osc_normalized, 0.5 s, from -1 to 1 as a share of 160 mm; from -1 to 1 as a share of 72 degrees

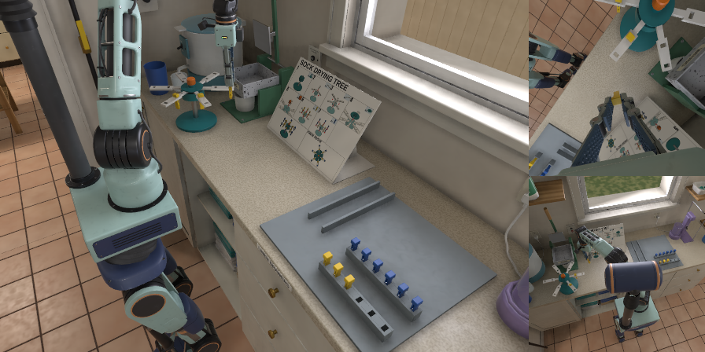R 448 286 266, 0 0 -100, 58 82 0, 19. Base. Camera -54 -780 793, 40 67 -63, 86 -51 0

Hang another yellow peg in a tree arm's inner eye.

[0.063, 0.653, 0.021, -0.005, 0.001, 0.041, 1.00, 0.000, 0.000, 0.000]
